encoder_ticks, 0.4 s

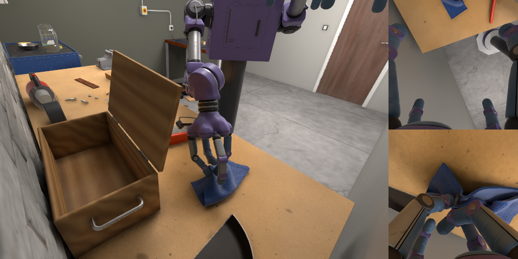R joints 36 -1 80 39 -108 -65, 775 -224 57, 44 10 -89, -19 98 1, 3, tips 0 -12 180, -23 0 138, 0 10 178, -68 0 179. L joints 116 -20 2 79 -158 156, 685 -7 500, 0 0 -100, -44 -90 0, 195, tips 0 110 179, 110 0 179, 0 -110 179, -110 0 179. Camera 1196 -324 478, -84 7 -54, 5 100 5
2453,2037,2959,2495,817,1308,3,0,-12,180,-23,0,138,0,10,178,-68,0,179,3366,1819,2074,2943,247,3818,195,0,110,179,110,0,179,0,-110,179,-110,0,179

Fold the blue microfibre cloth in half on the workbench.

2485,2059,2928,2545,832,1233,1,0,-4,175,-23,0,137,0,5,176,-67,0,179,3367,1819,2073,2943,248,3818,195,0,110,179,110,0,179,0,-110,179,-110,0,179
